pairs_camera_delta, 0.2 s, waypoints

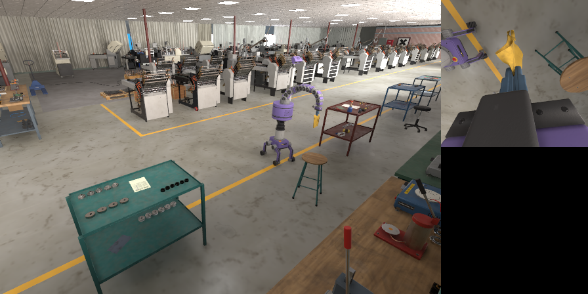R 1410 -467 3374, 0 90 43, 40 40 -83, 4. Base. Camera 1256, 0 -90 -43

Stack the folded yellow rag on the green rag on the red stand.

position x=+0 y=+0 z=+0 rotation rx=+0.0 ry=-0.1 rz=-0.1 grip=-4 | base forward=-12 left=+18 turn_left=+0.9
